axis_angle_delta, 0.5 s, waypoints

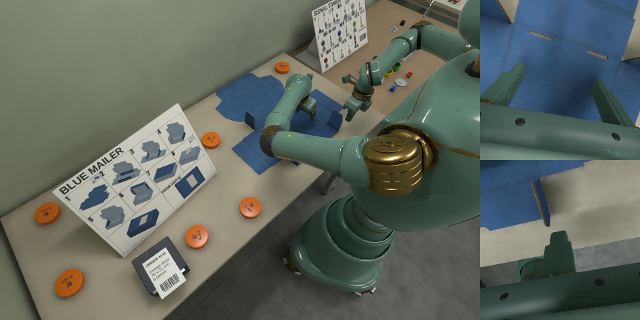R 299 -146 83, 0 0 -100, 0 -100 0, 0. L 465 -71 45, 2 -42 -91, -100 -8 2, 89. Base. Camera 55 664 868, 41 -37 -83, -67 -74 1

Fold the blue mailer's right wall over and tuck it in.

right position: 0.7 1.0 -2.1; rotation: 0.69 0.70 0.18 0.1
left position: -0.4 -0.1 -3.5; rotation: -0.23 -0.29 -0.93 5.0
